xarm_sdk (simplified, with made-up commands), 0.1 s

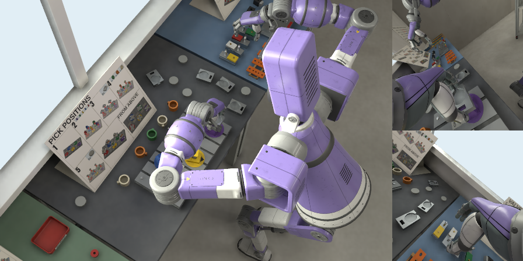R 442 -389 182, 0 1 -100, 98 18 1, 63, tips 15 7 125, 23 86 125, 6 86 125, -10 40 66. L 374 -31 94, 0 0 -100, 1 100 0, 63, tips 15 -7 124, 24 -85 125, 7 -85 125, -10 -43 56. Base. Camera 32 742 1623, 22 -40 -89, -85 -52 2
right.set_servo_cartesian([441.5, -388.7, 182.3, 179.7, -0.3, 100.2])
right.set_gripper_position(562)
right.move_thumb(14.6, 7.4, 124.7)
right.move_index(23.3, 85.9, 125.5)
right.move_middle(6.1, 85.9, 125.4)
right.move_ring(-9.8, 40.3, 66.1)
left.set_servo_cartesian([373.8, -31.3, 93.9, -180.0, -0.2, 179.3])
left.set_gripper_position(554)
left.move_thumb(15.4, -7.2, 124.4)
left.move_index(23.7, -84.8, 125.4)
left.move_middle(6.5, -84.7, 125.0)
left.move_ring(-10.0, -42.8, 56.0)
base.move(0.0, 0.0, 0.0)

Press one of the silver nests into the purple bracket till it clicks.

right.set_servo_cartesian([441.6, -388.7, 182.6, 179.7, -0.3, 100.2])
right.set_gripper_position(561)
right.move_thumb(14.7, 7.5, 124.8)
right.move_index(23.3, 85.7, 125.5)
right.move_middle(6.1, 85.7, 125.5)
right.move_ring(-9.8, 40.4, 65.9)
left.set_servo_cartesian([373.9, -31.2, 95.3, -180.0, -0.1, 179.4])
left.set_gripper_position(572)
left.move_thumb(15.4, -6.3, 124.3)
left.move_index(23.8, -86.8, 125.5)
left.move_middle(6.5, -86.7, 125.0)
left.move_ring(-10.0, -42.8, 55.9)
